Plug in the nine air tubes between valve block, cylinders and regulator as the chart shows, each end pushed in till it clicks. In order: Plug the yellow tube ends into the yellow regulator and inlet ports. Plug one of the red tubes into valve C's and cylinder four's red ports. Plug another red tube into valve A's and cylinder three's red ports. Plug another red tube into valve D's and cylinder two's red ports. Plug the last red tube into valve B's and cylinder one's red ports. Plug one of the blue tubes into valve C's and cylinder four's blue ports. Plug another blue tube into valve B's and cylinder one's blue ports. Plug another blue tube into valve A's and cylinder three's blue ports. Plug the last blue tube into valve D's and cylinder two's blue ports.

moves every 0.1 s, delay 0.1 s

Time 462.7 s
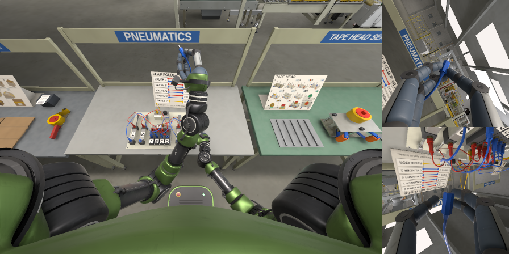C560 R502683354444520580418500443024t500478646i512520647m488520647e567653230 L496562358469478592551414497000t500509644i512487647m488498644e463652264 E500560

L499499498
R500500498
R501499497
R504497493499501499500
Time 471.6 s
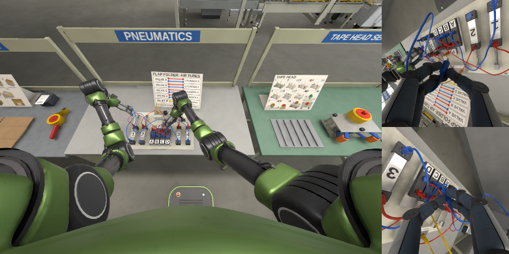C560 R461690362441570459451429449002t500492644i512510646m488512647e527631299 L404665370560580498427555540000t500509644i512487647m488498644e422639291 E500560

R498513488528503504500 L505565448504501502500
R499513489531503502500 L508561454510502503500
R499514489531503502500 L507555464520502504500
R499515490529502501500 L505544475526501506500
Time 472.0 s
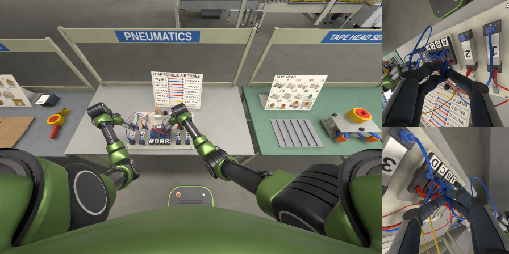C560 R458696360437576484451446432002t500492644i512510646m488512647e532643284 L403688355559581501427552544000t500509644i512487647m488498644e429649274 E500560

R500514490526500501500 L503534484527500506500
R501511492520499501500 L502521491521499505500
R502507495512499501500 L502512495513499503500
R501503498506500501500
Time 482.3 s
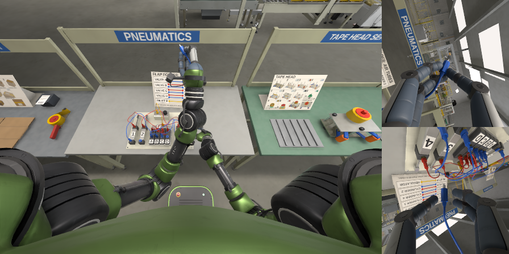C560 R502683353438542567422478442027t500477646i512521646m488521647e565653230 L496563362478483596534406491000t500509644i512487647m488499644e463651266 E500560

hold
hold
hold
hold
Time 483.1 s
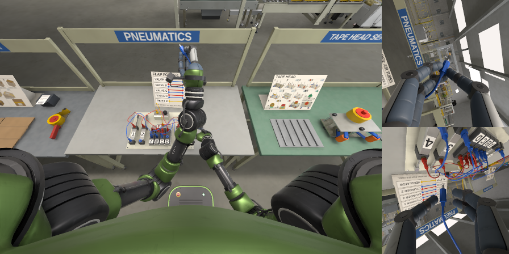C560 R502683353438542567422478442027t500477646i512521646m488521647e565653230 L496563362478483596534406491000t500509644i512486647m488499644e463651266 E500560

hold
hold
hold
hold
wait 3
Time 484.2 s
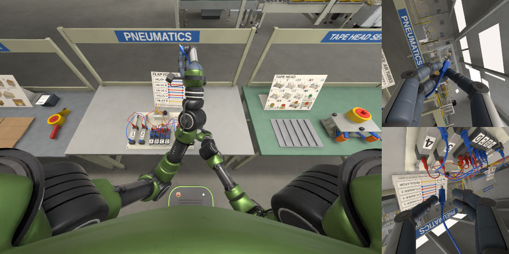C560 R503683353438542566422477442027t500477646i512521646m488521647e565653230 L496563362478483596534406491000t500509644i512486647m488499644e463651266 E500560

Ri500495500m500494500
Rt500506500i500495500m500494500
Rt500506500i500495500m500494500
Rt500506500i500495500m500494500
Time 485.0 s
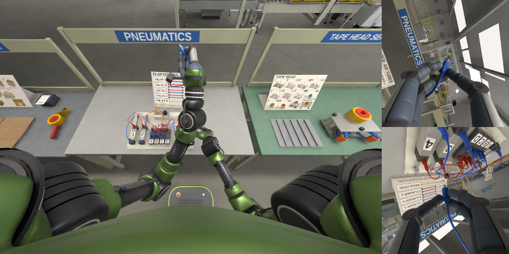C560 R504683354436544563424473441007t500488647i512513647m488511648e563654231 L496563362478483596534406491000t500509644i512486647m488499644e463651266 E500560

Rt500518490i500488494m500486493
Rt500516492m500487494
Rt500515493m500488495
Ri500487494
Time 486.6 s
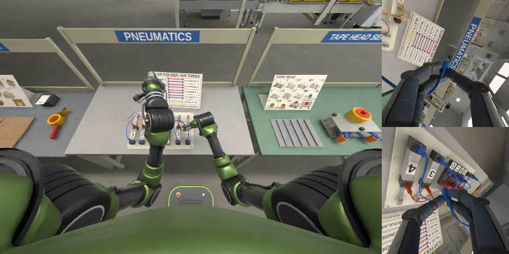C560 R491685357432573508438449441003t500491644i512513646m488509646e550654261 L461598364489548587464417542000t500509644i512486647m488499644e453654260 E500560

R489500504477482499500 L442554503472489471500
R490500504476483499500 L442554503471489472500
R491501504476485499500 L444553503470489472500
R491501504478487499500 L445551503470489472500
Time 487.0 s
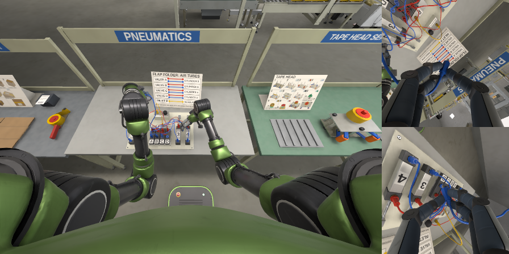C560 R488685357435571473450433446003t500491644i512513646m488509646e544648280 L441618364502576565434452558000t500509644i512486647m488499644e448653265 E500560

R488500503482489499500 L448549503469490473500
R482499502488491501500 L450546503469491473500
R469501503498494503500 L455543502469493473500
R457503504507497505500 L458540501469495473500
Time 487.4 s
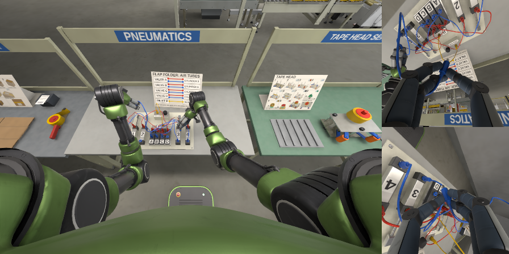C560 R483685358440563450456423454003t500491644i512513646m488509646e539639295 L424636365526590535419500559000t500509644i512486647m488499644e439650276 E500560

R449506505512499506500 L462538500469496474500
R447509506512500506500 L464539498471497475500
R452516506508500505500 L465547494479497482500
R460521505505501503500 L467558490488497489500
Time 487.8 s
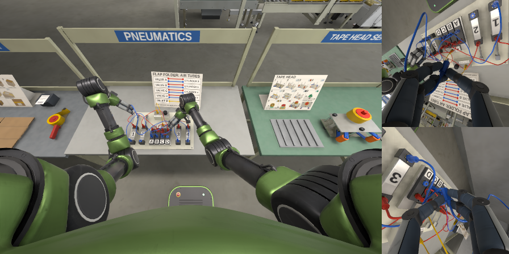C560 R465688360437564456462426445003t500491644i512513646m488509646e533636297 L411651365554584504424546546000t500509644i512487647m488499644e427643288 E500560

R475520501510503503500 L475568482495497496500
R489516497519504503500 L486572475
R499512493526504503500 L497572470500501501500
R502510490529504503500 L505570467503502502500
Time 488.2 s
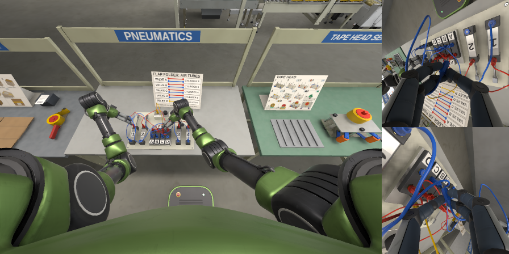C560 R457695361434568468463433435003t500491644i512513646m488509646e530636294 L403674358560580499427555540000t500509644i512487647m488499644e425645282 E500560

R503512489529503503500 L508563471512503504500
R502514488529502502500 L507555477523502505500
R502513489527501501500 L505541484528501506500
R502511489523500501500 L503529489526499506500
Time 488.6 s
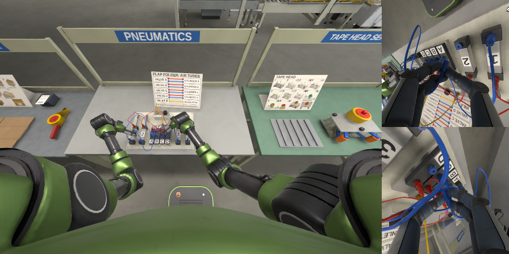C560 R456700359432573494462458417003t500491644i512513646m488509646e535647278 L404696350557582510427545551000t500509644i512487647m488499644e432652267 E500560

R502507491516499501500 L502517493518498505500
R502504494509499501500 L501509497511499503500
L501503499
hold
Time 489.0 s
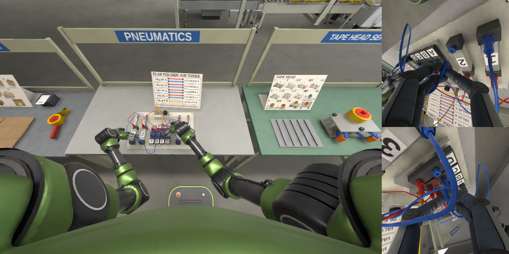C560 R457702357431572507464474411003t500491644i512513646m488509646e540651268 L404703349552581527424530558000t500509644i512486647m488499644e440655254 E500560

hold
hold
hold
hold
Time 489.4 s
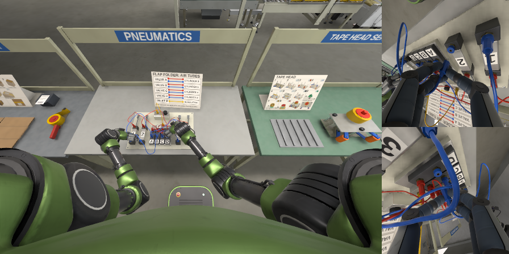C560 R457702357431572507464474411003t500491644i512513646m488509646e540651267 L404703348552581528424529558000t500509644i512486647m488499644e441655253 E500560

hold
L502499499
R502500499 L503499500
hold
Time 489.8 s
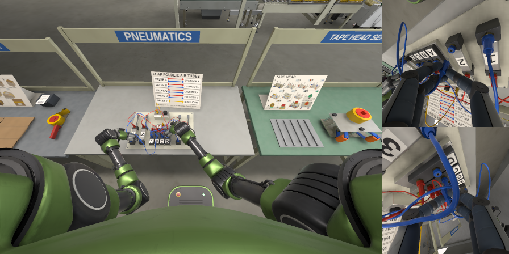C560 R457702357431572507464474411003t500491644i512513646m488509646e540651268 L404703348552581528424529558000t500509644i512486647m488499644e440655253 E500560

hold
hold
hold
hold
R501499499
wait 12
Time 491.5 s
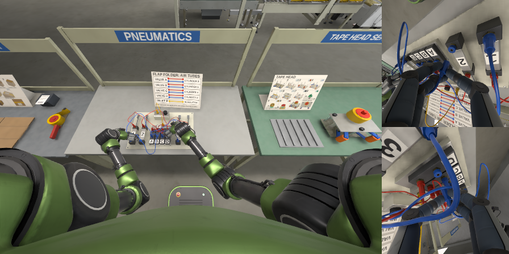C560 R457702357431572507464474411003t500491644i512513646m488509646e541651267 L405703349552581528424529558000t500508644i512486647m488499644e441655253 E500560

hold
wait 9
R502507499 L502507498
R503514500500500501500 L502514498
R503518500 L502517498
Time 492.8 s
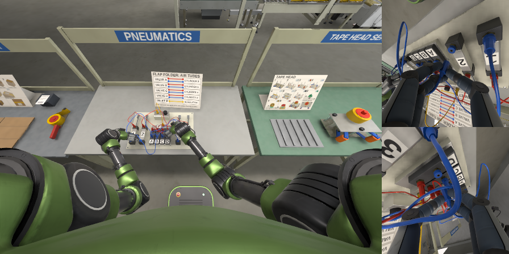C560 R457704357431572507464474411003t500491644i512513646m488509646e541651267 L405704348552581528424529558000t500508644i512486647m488499644e441655253 E500560

R502515499 L501514499
R501511499 L501510500500499500500
R501508499 L501508499
R501507499 L501507500
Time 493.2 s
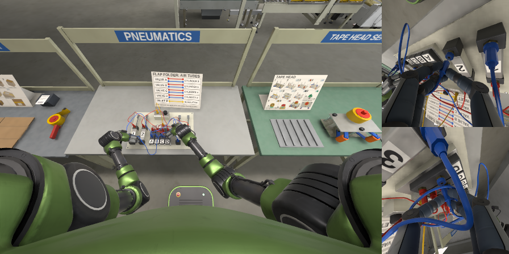C560 R458709357430571507464474411003t500491644i512513646m488509646e540651268 L405709348552581528424529558000t500508644i512486647m488499644e441655253 E500560

R501507500 L501507500
R501507500 L501507500
R501509500 L501508500
R501510500 L501510500
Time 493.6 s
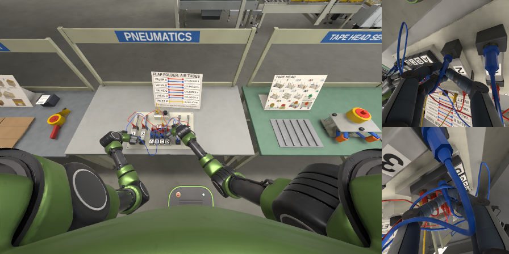C560 R457711358430571508464474410002t500492644i512513646m488509646e540651269 L405711349552580528424529558000t500508643i512486647m488499644e440655254 E500560

R501512500 L502511500
R501513499 L502512500
R501514499 L502513500
hold
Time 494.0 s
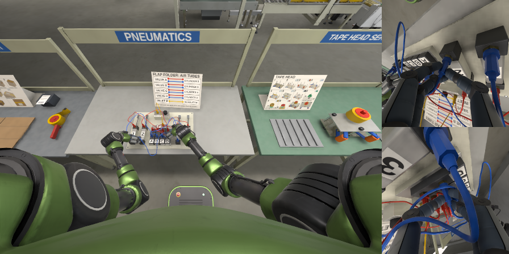C560 R457713359430571508464474410002t500492644i512514646m488509646e539651271 L404713350552580528424529558000t500507643i512485647m488499644e440655255 E500560

R501510499
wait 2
R501508499t500510495i500487496m500489496 L502507499t500491496i500515495m500504498
R501506499t500500499i500495498m500498498 L502505499t500501500i500507497m500495501
R501505499t500489502i500504500m500508500 L503504499t500512502i500497499m500484502
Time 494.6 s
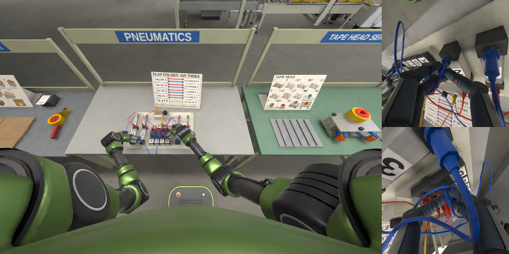C560 R457713359430571508464474410003t500493643i512515646m488510646e539650271 L404713350552580529424529558000t500507642i512485647m488498644e439655256 E500560

Rt500485502i500506500m500511500 Lt500515503i500494500m500481503
Rt500484502i500507500m500512501 L504502498t500516503i500494500m500478504
Rt500488502m500509501 L503499497m500485502
Rt500492501i500505501m500503501 L503496496i500498500m500495501
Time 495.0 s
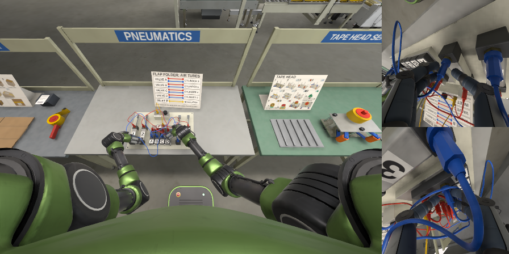C560 R457714358430571507464474411025t500478645i512520646m488521646e540650269 L406714349552581528424530558025t500522645i512479647m488480646e441655253 E500560

R503497497 L502496495t500500499m500501500
R507495497t500503499i500499500m500497499 L498493495t500498500
R511491498t500511497i500494499m500493498 L494490495
R515488498t500517495i500489497m500489497 L490485494
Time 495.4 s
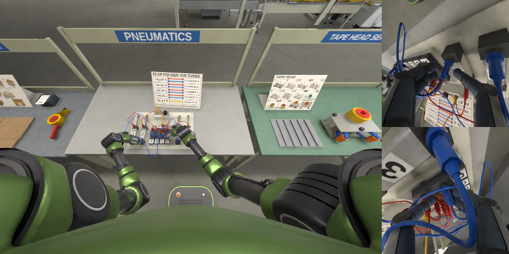C560 R458713358431572507464474411029t500475646i512522646m488521647e540651269 L405713348552581528424529558028t500523645i512478647m488478647e441655253 E500560

R518485498t500516495i500489497m500489497 L487481493
R523482497t500495502i500504501m500502501 L484478491
R526478497i500509502m500505501 L483475489
R528476496i500510503 L480472488
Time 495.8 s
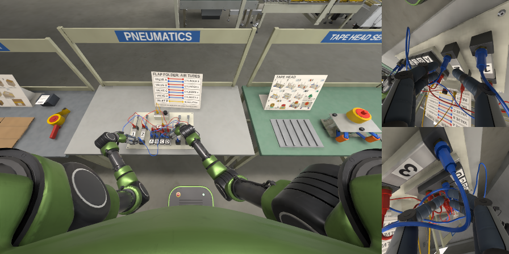C560 R465708357431572507464474411012t500486643i512515645m488516645e544652265 L401707345552581528424529558027t500522646i512478647m488479647e441655253 E500560

R529475496i500506501 L479471488
R529476495i500501500m500501500 L479471488
R527477496i500499500 L481473488
R523481497 L484477490
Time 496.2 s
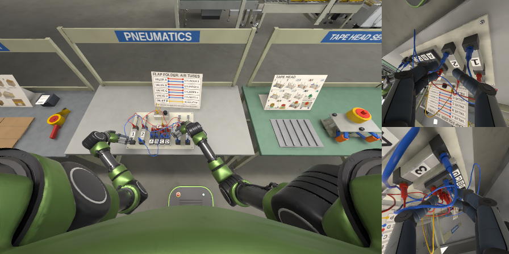C560 R475699356431572507464474411027t500478646i512523647m488521647e548654261 L393697341552581528424529558027t500522646i512478647m488479647e438655254 E500560

R518484497 L487482492
R512490498 L493488495
L497494497
R502499499
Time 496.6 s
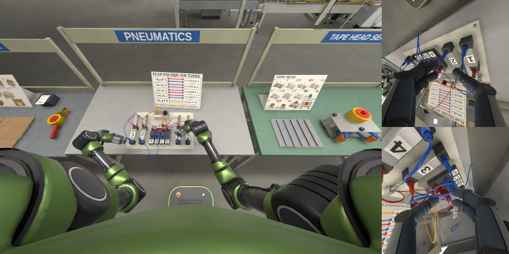C560 R480694355430571507464474411026t500478646i512522647m488521647e551654258 L389691339552581528424529558027t500522646i512478647m488479647e436654255 E500560

hold
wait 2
R507494497 L500494497
R514487494 L499488494
R525477490 L496479489
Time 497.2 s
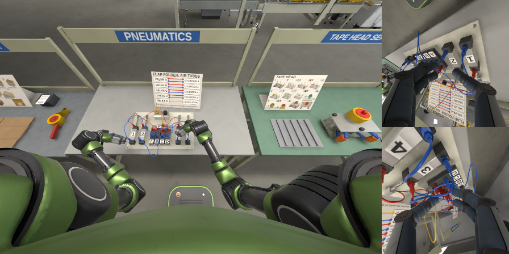C560 R481694355430572507464474411026t500478646i512521647m488521647e551654257 L388691339552581528424529558027t500522646i512478647m488479647e436654255 E500560

R534470486 L494472486
R542462484 L493465482
R547458482 L492460481
R548456482 L491459480
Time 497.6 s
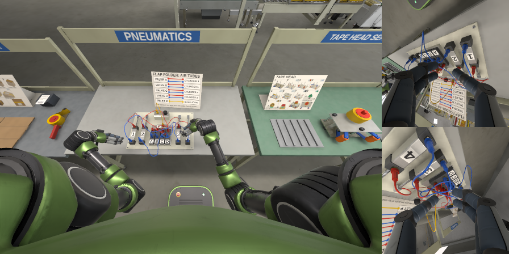C560 R491685351431572508463474411026t500478646i512521647m488521647e554655252 L386682335552581528424529558027t500522646i512478647m488479647e435654255 E500560

R547457482 L492460481
R540464484 L493467483
R531471488 L495474487
R518483492 L497484492
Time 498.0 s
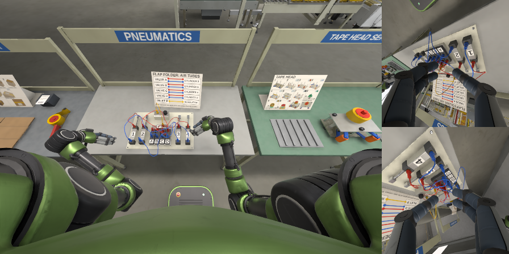C560 R507670346430571508463474411026t500478646i512521647m488521647e556655246 L383669329552581528423529558027t500522646i512478647m488479647e432654256 E500560

R509492496
hold
hold
hold
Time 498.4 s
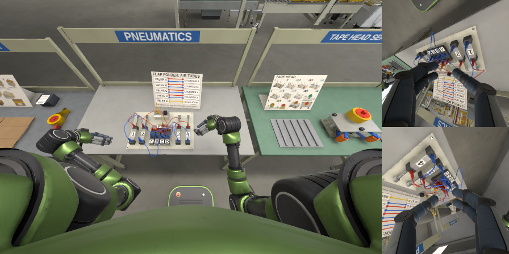C560 R512666344430571507464474411026t500478646i512521647m488521647e557655245 L382665327552581528424529558027t500522646i512478647m488479647e430653257 E500560

hold
hold
hold
hold
